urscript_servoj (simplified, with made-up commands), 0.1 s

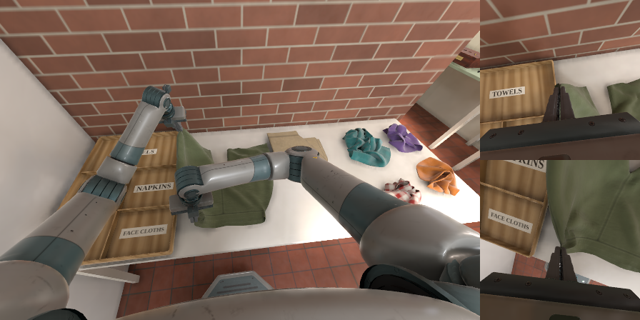R joints 59 4 -90 109 57 -89 93, 395 139 912, 0 16 -99, 17 -97 -15, 3. L joints 50 18 -33 82 27 -92 28, 808 211 1012, 47 0 -88, 0 -100 0, 4. Torso joints 845. Base. Head -7 51. Camera 133 -7 1565, 63 -7 -78, -11 -99 0
right: servoj([1.0258, 0.0672, -1.5655, 1.9079, 0.9995, -1.5617, 1.6255])
right: rq_move(249)
left: servoj([0.8769, 0.3162, -0.5800, 1.4273, 0.4640, -1.6000, 0.4930])
left: rq_move(247)
set_torso([0.845])
set_base([0.000, 0.000, 0.0000])
set_head([-0.1137, 0.8838])

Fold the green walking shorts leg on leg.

right: servoj([1.0339, 0.1547, -1.5356, 2.0026, 1.0218, -1.5495, 1.6469])
right: rq_move(248)
left: servoj([0.9209, 0.2462, -0.6077, 1.4155, 0.4358, -1.6459, 0.5390])
left: rq_move(255)
